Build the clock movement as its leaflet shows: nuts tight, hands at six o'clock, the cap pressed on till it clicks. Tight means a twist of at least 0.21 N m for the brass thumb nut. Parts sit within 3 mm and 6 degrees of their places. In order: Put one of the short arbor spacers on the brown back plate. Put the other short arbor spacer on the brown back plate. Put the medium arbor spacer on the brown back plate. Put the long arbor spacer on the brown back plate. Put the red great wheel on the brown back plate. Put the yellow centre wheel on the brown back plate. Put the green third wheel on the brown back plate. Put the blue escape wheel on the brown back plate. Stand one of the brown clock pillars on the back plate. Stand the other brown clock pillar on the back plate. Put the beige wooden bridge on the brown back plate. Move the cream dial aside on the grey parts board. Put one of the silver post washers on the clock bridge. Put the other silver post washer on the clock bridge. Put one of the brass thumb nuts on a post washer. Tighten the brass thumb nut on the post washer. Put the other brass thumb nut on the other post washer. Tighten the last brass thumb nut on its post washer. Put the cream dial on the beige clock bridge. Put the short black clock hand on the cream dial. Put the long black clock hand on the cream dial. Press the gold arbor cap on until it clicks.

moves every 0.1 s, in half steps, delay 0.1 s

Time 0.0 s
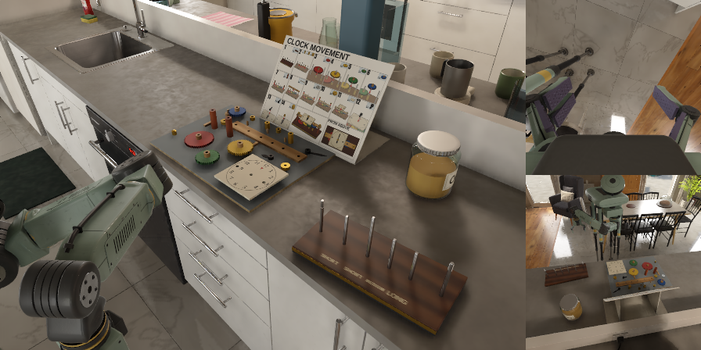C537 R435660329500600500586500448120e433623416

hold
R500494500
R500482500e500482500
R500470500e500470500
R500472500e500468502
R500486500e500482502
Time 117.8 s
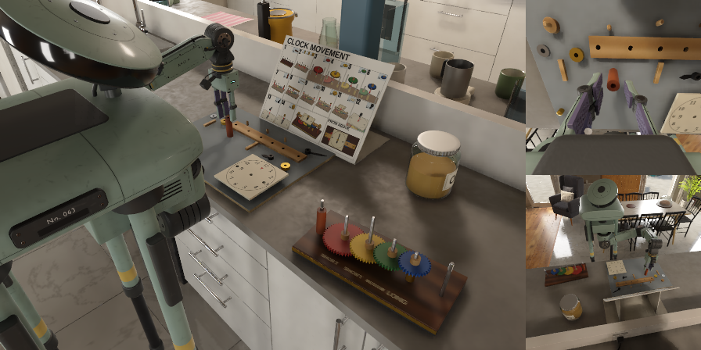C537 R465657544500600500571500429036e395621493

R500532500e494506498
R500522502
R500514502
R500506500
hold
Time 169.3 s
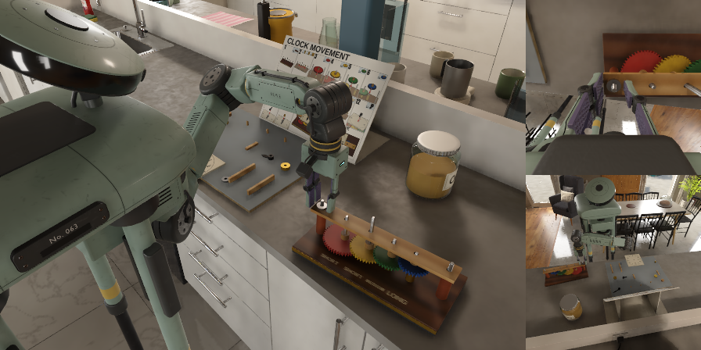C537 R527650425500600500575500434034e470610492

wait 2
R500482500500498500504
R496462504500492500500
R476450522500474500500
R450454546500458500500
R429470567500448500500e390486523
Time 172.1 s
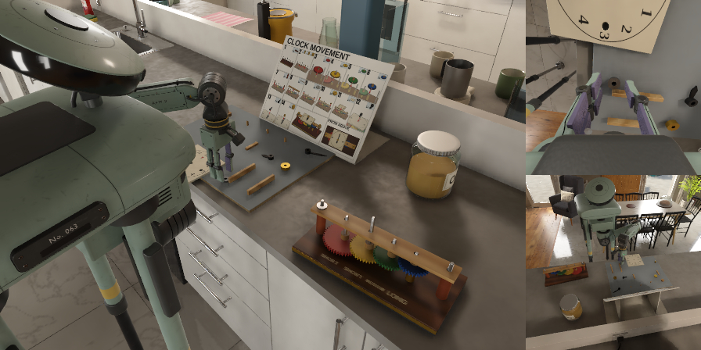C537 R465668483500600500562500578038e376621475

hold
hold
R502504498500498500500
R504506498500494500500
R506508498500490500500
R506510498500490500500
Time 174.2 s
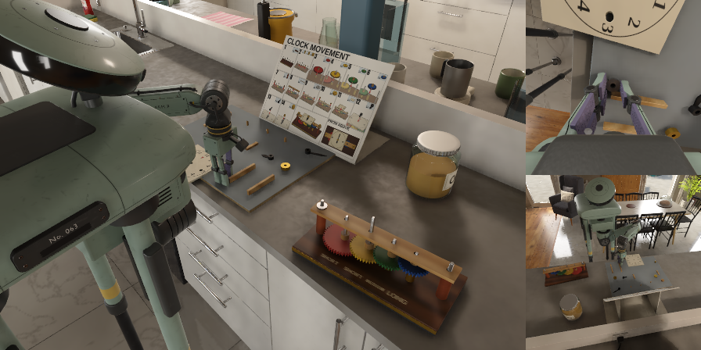C537 R466673482500600500556500583022e376621476

hold
R502482500500502500500
R506462498500504500500
R524442482500514500500
R546432460500526500500
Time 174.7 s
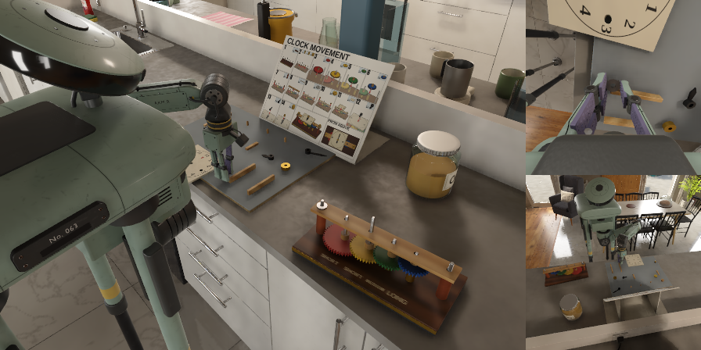C537 R467667482500600500558500581022e377620476

R563436443500532500500
R571444429498534500500
R577452423498534500500e590446533
R579458423498534500500e604462541
R579460423498534500500e616478547
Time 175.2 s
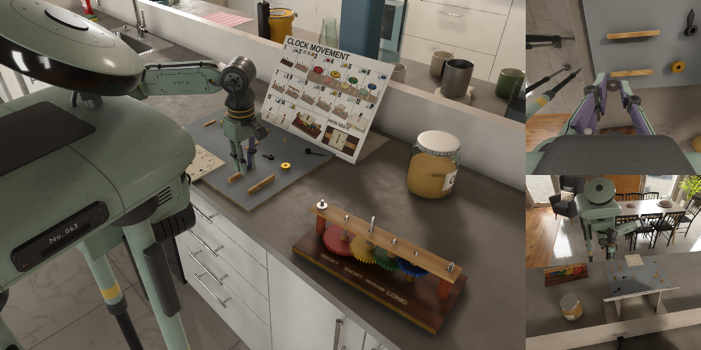C537 R484652465500600500579500561021e395607484

R579460425498534498500e628490545
R579462425500532498500e634490533
R579464425500532500500e630482515
R583470421500534500500e642490509
R581476423500534498500e638496499
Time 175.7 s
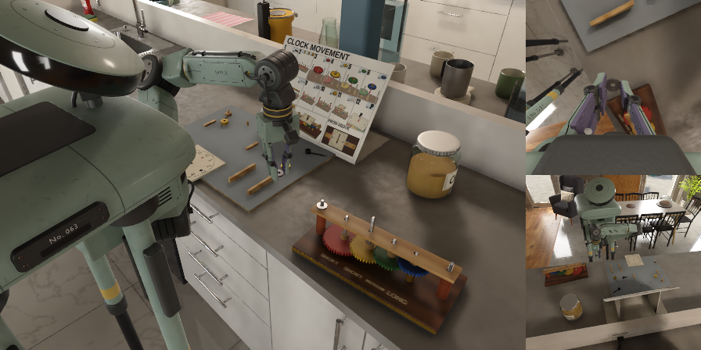C537 R506641445499600500594501534022e429602493

R581478425498534498500e640508491
R583478425498532498500e632502477
R587478425500532498500
R589480429500532498500e618498453
R587486427500534498500e622518449
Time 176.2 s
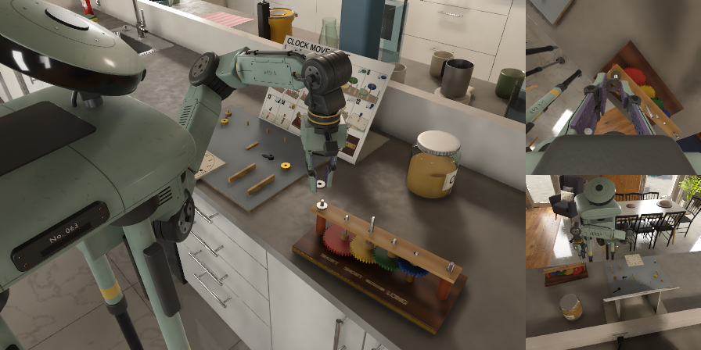C537 R528635424499600500600501504022e465601488

R587494425500534498500
R585498425500534498500
R583498425500534498500
R583500429500532496500
R589502427500534496500
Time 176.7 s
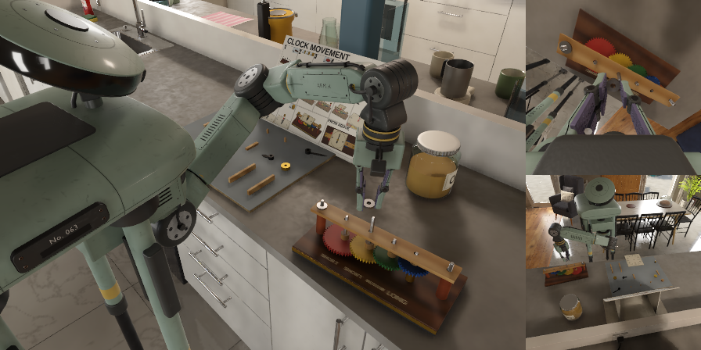C537 R550634404499600500596501473022e494603471

R585506427500532498500e567508415
R585508427500532498500e561510411
R585512431498532496500e555514410
R581518435498532496500e547518410
R566524447500528498500
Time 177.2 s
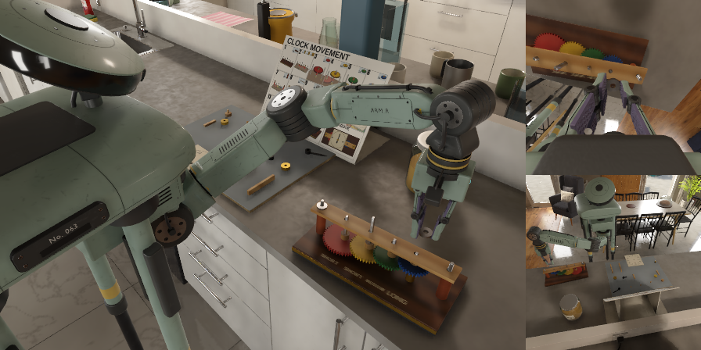C537 R572636384499600500584501446022e512606447

R550528460500520496500
R532528478500514496500
R514524492500508498500
R504518502
R502514504
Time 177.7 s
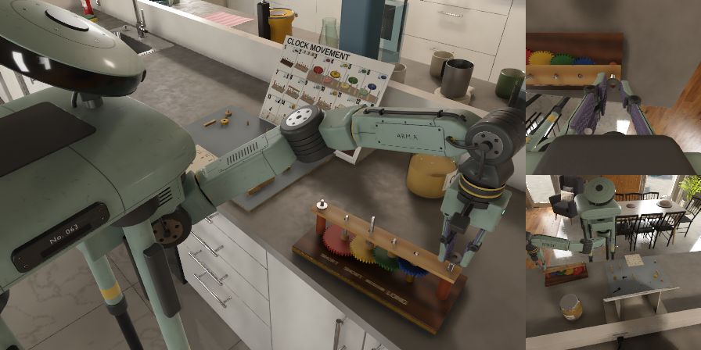C537 R581642376500600500575500434021e519611434

R500510502
hold
hold
R500500502
hold
R500502500
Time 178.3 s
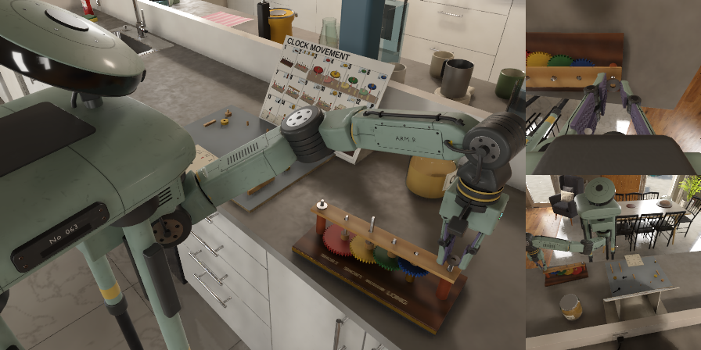C537 R581644377500600500575500434021e519612435

hold
hold
R500502500
R500506498
R502510500
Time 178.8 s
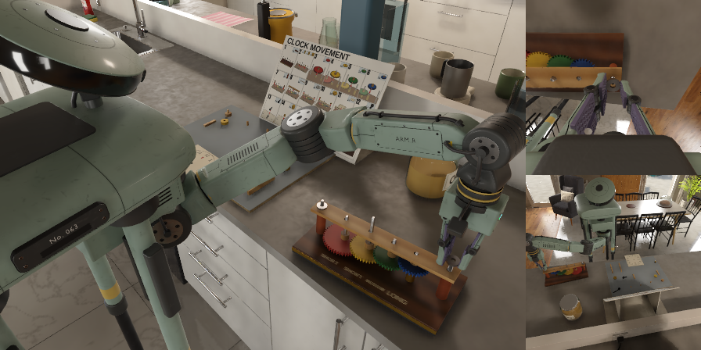C537 R581644377500600500575500434021e519613435

R502510500
R500510500
R498510500
hold
R500502500
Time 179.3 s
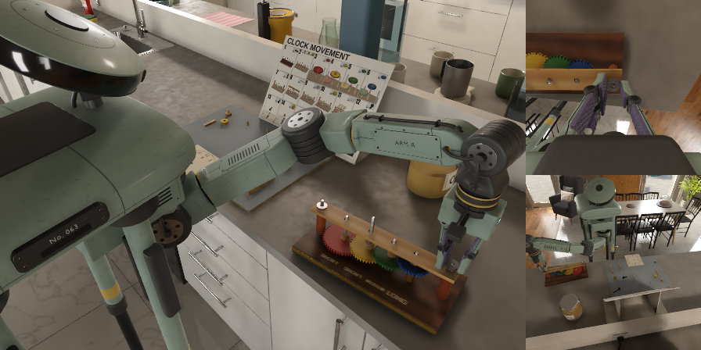C537 R581647377500600500575500434021e519614436

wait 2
R500508500
R500514500
R500516500
R502512500500500500514e500498502
R502506500500500500512
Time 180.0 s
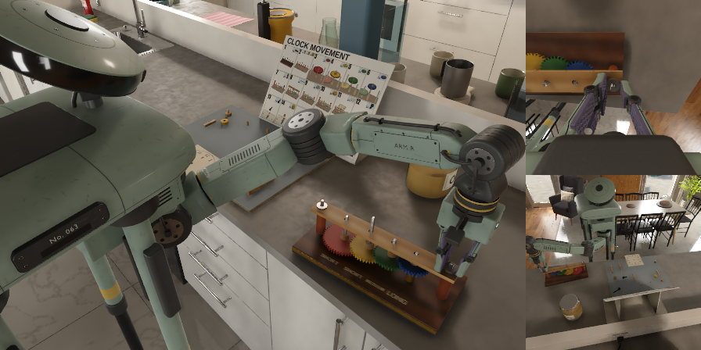C537 R581649377500600500575500434021e520615437

R500502500
hold
hold
hold
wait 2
R500482500500500500508
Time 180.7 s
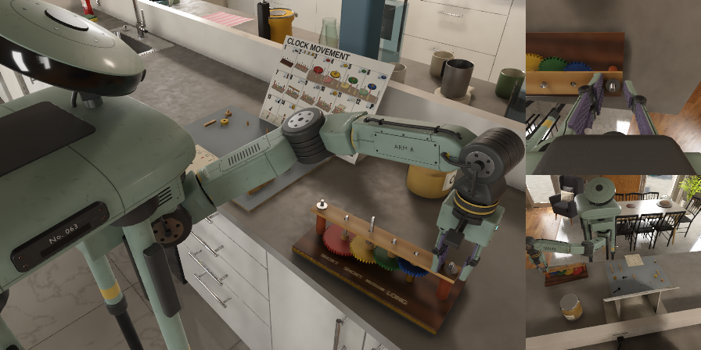C537 R581650377500600500575500434034e520615437

R498464508
R486456540
R471462576500502500500
R457478602e457486598
R447496612500502500500e447494612
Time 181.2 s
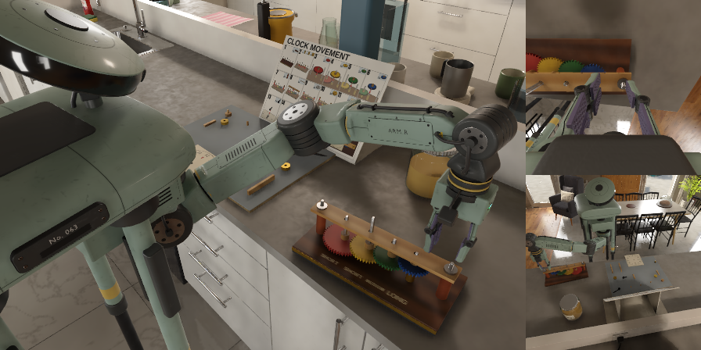C537 R578642385500600500575500434042e516612443

R443508615e439504613
R441516619500502502500e433514609
R441518619e429518601
R439516621500502502500e423520593
R433514623e415522589
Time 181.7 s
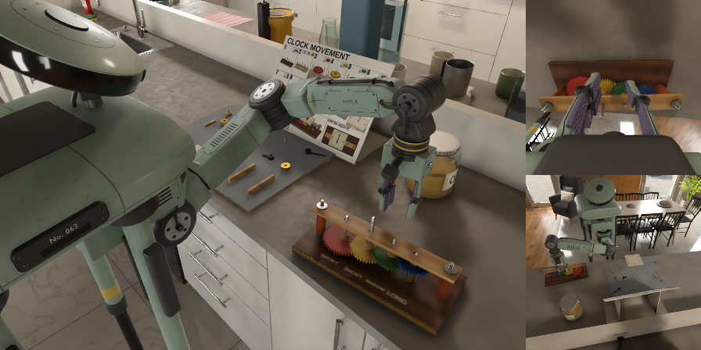C537 R564644415501600500574499433042e500613472

R431516619500502502500e411526581
R429518615e397506571
R431522609500502504500e391500559
R427522609e392508551
R425522605500502502500e384502541
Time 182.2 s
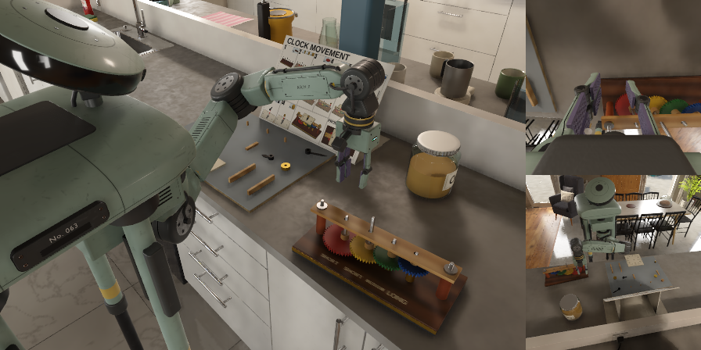C537 R546649447501600500573499432042e473617494

R423522605e382504533
R421520603502502502500e390514525
R419522603e384506515
R419524601500502502500e386506507
R425524589500502500500e402512501
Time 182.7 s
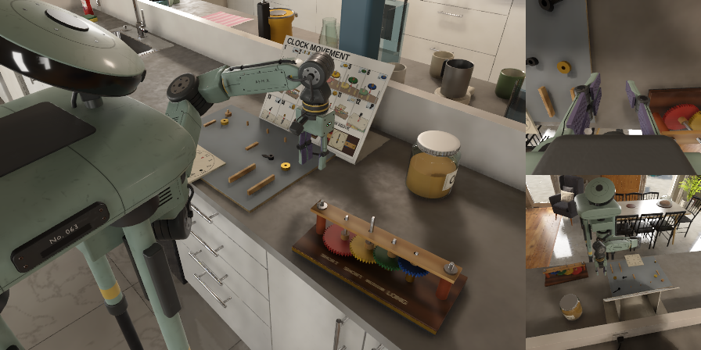C537 R525655475500600500572500430042e442619502

R433528577e412504493
R451536558e436502491
R470540540502502502500e462512498
R488534520e484516502
R496522506
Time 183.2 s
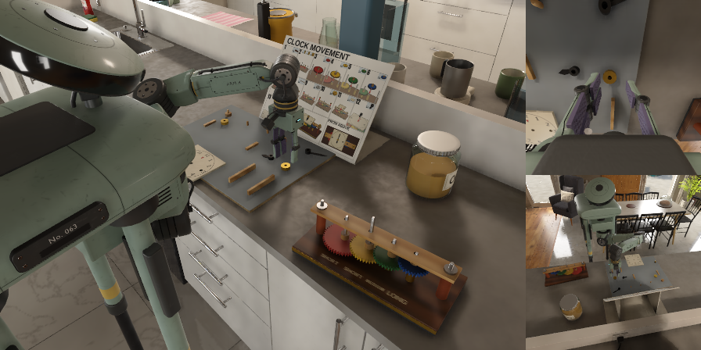C537 R510663493500600500571500429042e422622501

R498512500
hold
hold
hold
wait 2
R500510500
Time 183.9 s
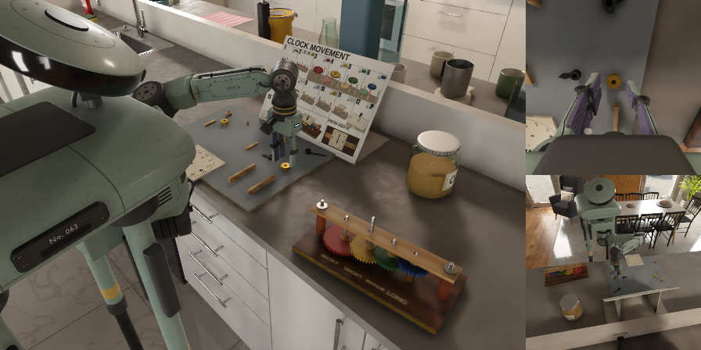C537 R509666493500600500570500429042e421623501

R500518500
R500524500
R500522500
R500516500
R500508500
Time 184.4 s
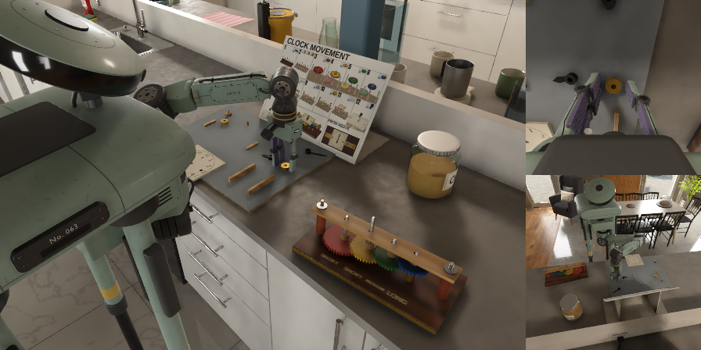C537 R509671493500600500570500429042e421626502

hold
hold
R498500500500500500474
hold
R500500500
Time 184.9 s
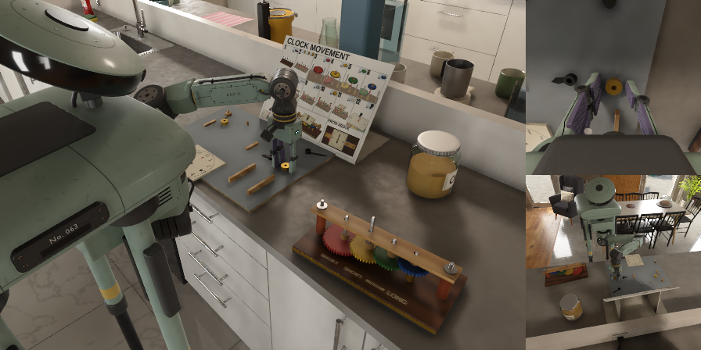C537 R509672493500600500571500429038e420626502

hold
hold
hold
hold
hold
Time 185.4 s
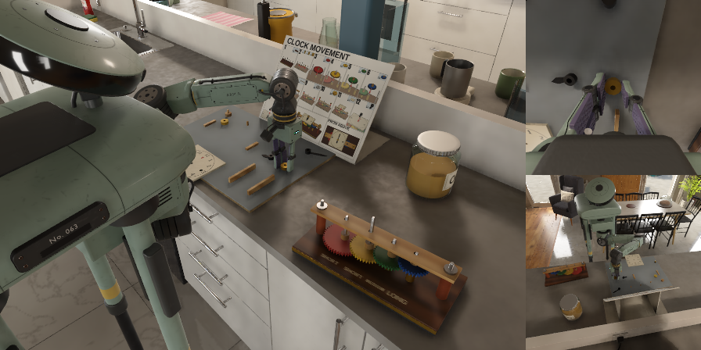C537 R509672493500600500570500429026e420626502

hold
hold
R500482500
R502460494
R520440470e526462494
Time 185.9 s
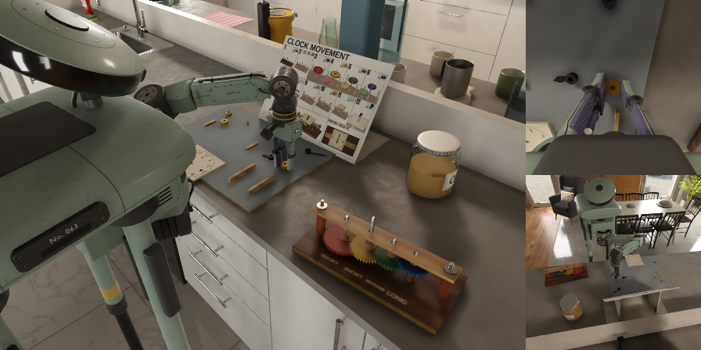C537 R509669493500600500570500429025e421626502

R541434444500498500500e550448492
R557444415e570446491
R565462397500498500500e582454489
R565470391e588458485
R563470395498498500500e588462481
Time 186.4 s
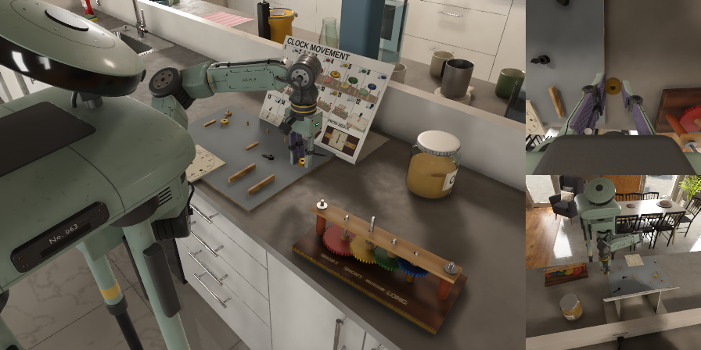C537 R522656473500600501571501430025e435614500

R565472393e602486485
R569476391498498498500e612494479
R571478391500498498500e616494469
R573476387e622498457
R573472387500498498500
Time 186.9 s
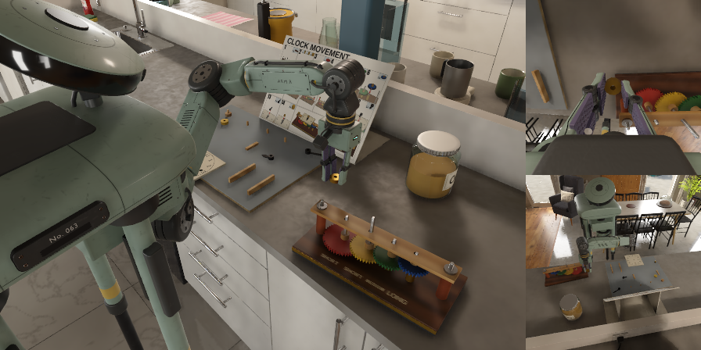C537 R540648445499600500573501431025e463608494

R571470391
R569470391e605494429
R571476391500498498500e605506423
R571478391e593498411
R567476391500498498500e577486401
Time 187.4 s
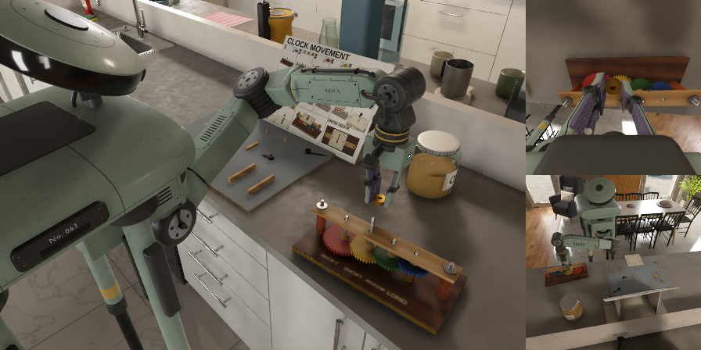C537 R559641415499600500574501432025e493607475

R567474389500498498500e569486393
R567478393e563490389
R565486403498498498500e553498392
R557496415e543506402
R545510430e531512422
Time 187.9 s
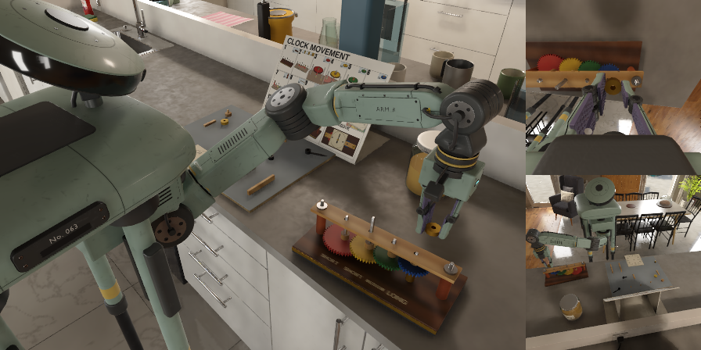C537 R576636387499600500575501434025e512604446

R533520444e523512444
R518526470
R506524490
R502520500
R502514502
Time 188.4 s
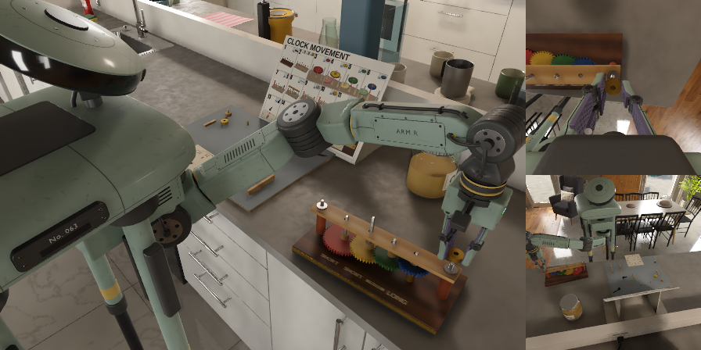C537 R581641376500600500575500434025e517608433

R502508502
R500504504
hold
hold
R502500500
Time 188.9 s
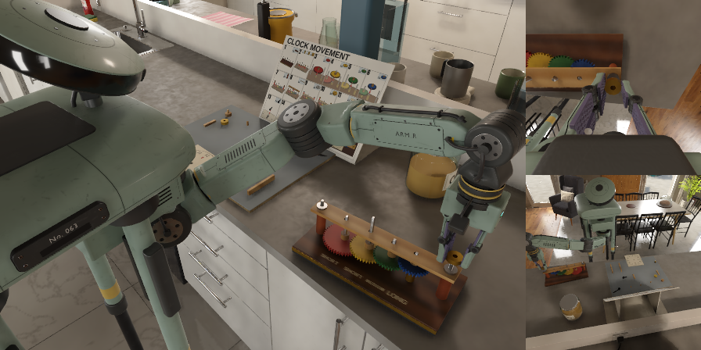C537 R582643377500600500575500434025e517609435

hold
hold
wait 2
R500504502
R500508502502498500500
R500510502
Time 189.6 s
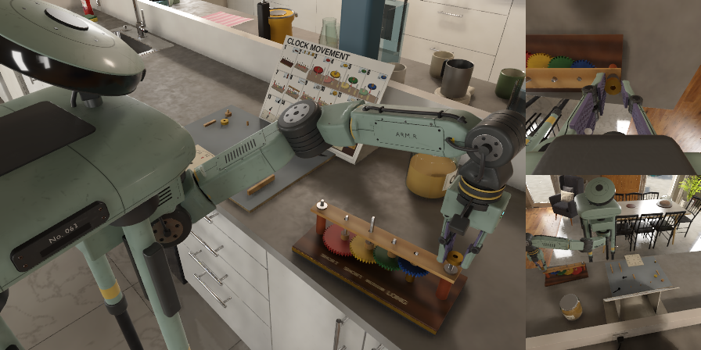C537 R582644377500600500575500434025e518609435

R498510500500500500500
R498510500
R498516500
R500520500
R502500500500500500500
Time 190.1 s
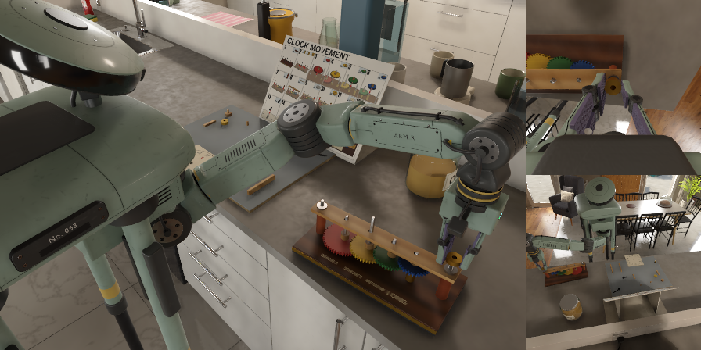C537 R582644377501600500575499434025e518609436

R500500500
hold
hold
hold
hold
R500496498500500502500
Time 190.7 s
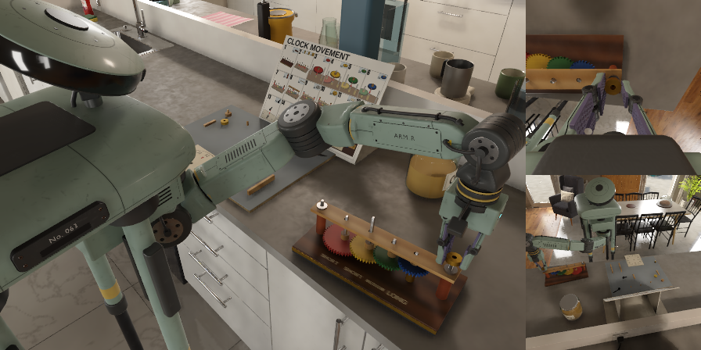C537 R582645377501600500575500434025e518609436

R500492498
R500494498
R500496498
R500498500
hold
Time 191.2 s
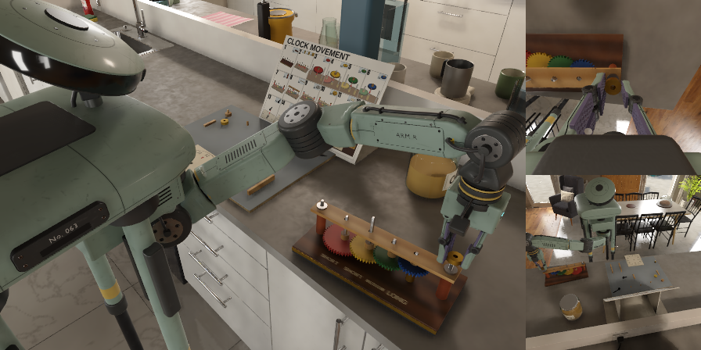C537 R582643377500600500575500434025e518609435

hold
R498500500
R498502500
R498506502
R498508502
R500510500
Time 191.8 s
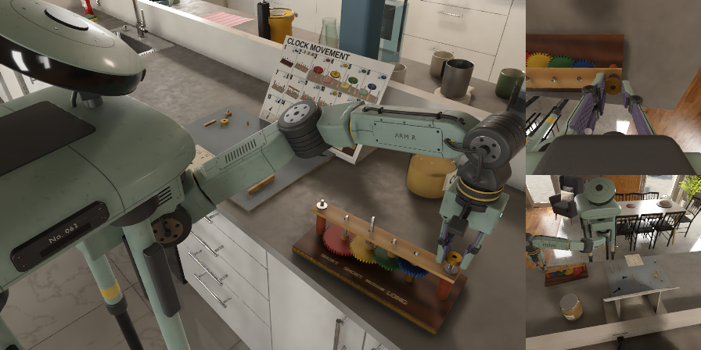C537 R581644377500600500575500434025e518609435

R502510500
R502512500
R500512500
R500508500
hold
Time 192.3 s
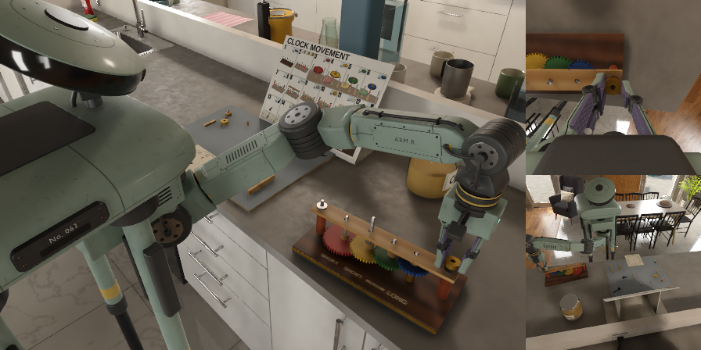C537 R581647377500600500575500434025e518611436

R500502502
hold
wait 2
R500500502500508500500
R500500502500546500500
R500502502500588500500e504508502
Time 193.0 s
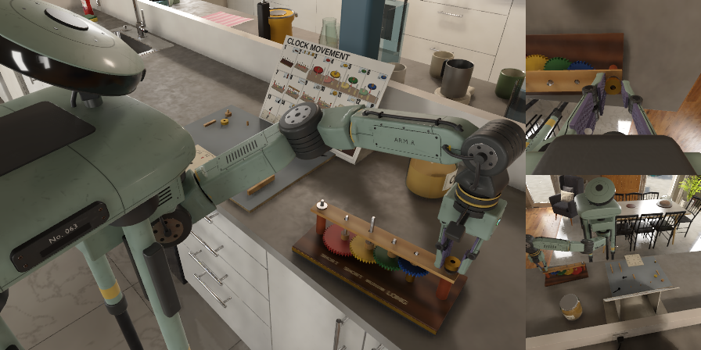C537 R581647377500600500572500430025e518611437

R500502502500610500500
R500502502500610500500e504512504
R500502502500614500500
R500502502500614500500e504512502
R498502502500610500500
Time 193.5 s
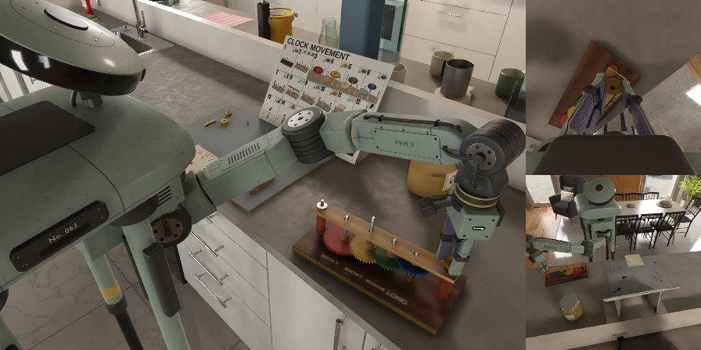C537 R581647377500600500481500402025e520614437

R498500504500614500500
R498502504500612500500e504510504
R498502502500612500500
R500502502500614500500
R500502502502612500500e504508498
